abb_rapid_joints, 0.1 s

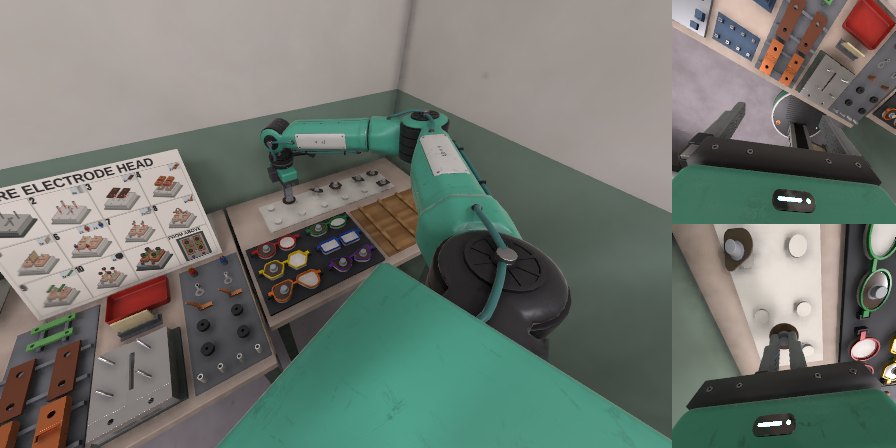R joints 84 58 -92 84 -93 83 -45, 639 -443 63, 0 -1 -100, -94 34 0, 14. L joints 86 51 -59 118 101 -116 69, 478 248 291, 0 0 -100, 0 -100 0, 110. Torso joints 611. Base. Head -49 45. Camera 108 -62 579, 45 -53 -71, -76 -65 0
T_ROB_R: MoveAbsJ [84.2,58.4,-92.2,83.6,-92.8,82.6,-44.6], vmax, fine, tool0;
T_ROB_R: g_MoveTo 13.8;
T_ROB_L: MoveAbsJ [85.6,51.1,-58.8,118.0,101.2,-115.7,68.6], vmax, fine, tool0;
T_ROB_L: g_MoveTo 110.0;
Set_torso [610.6];
Set_base [0.0,0.0,0.0];
Set_head [-49.4,45.4];

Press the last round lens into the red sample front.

T_ROB_R: MoveAbsJ [85.4,60.4,-94.0,92.9,-92.9,82.5,-37.4], vmax, fine, tool0;
T_ROB_R: g_MoveTo 0.4;
T_ROB_L: MoveAbsJ [85.5,51.2,-58.8,117.9,101.1,-115.6,68.6], vmax, fine, tool0;
Set_base [0.1,-0.1,0.0];
